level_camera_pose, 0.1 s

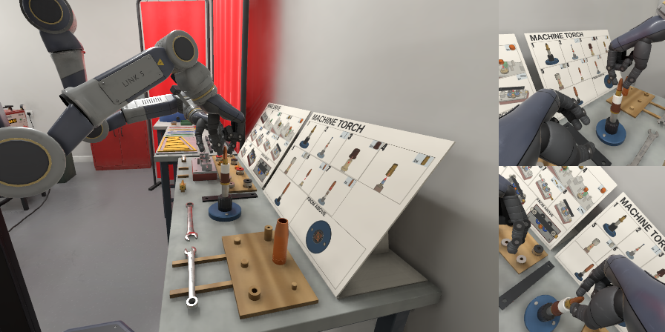R -56 148 571, -1 100 1, 86 0 51, 3, tips 15 35 125, 16 60 125, 7 44 72, -10 40 64, -22 40 58. L -120 177 707, 3 74 -67, -96 20 18, 25, tips 15 -27 124, 23 -67 126, 6 -67 126, -10 -40 66, -21 -40 59. Base. Camera 328, 1 32 95, 100 -4 0
R486537393499600501586500551003t500500500i500500500m500500500r500500500l500500500 L470544427503574433404520518025t500500500i500500500m500500500r500500500l500500500 B500500500

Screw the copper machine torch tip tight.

R486537393499600501586500551005t494499500i506501500 Lt500501500
